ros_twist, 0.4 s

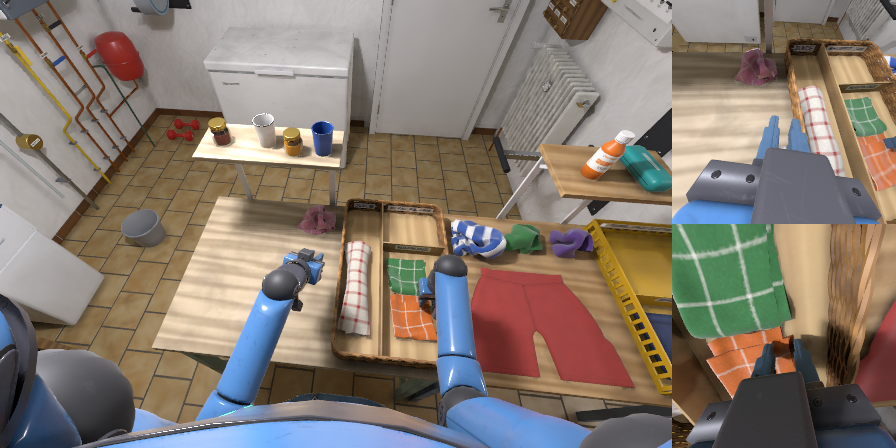R 464 -243 37, 0 0 -100, 4 -100 0, 29. L 504 106 188, 72 -19 -67, -26 -97 0, 17. Base. Head 6 54. Camera 103 7 917, 58 6 -81, 10 -99 0

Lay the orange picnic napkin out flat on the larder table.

right_twist: {linear: {x: 0.000, y: 0.001, z: -0.029}, angular: {x: 0.00, y: 0.00, z: -0.03}}
right_gripper: {position: 0.039}
left_twist: {linear: {x: 0.000, y: 0.000, z: 0.000}, angular: {x: 0.00, y: 0.00, z: 0.00}}
left_gripper: {position: 0.017}
cmd_vel: {linear: {x: 0.000, y: 0.000}, angular: {z: 0.000}}
head: {pan: 0.00, tilt: 0.00}
